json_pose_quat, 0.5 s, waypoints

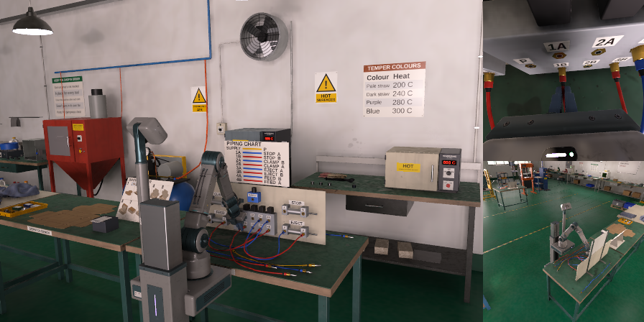R 609 74 876, 50 0 -86, 0 -100 0, 5. Base. Camera -1316 -1062 1625, 85 50 -16, 50 -87 -3
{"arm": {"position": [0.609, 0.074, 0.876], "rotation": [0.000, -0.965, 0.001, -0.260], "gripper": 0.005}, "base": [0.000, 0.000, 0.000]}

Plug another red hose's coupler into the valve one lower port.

{"arm": {"position": [0.607, 0.073, 0.876], "rotation": [0.000, -0.965, 0.000, -0.261], "gripper": 0.026}}
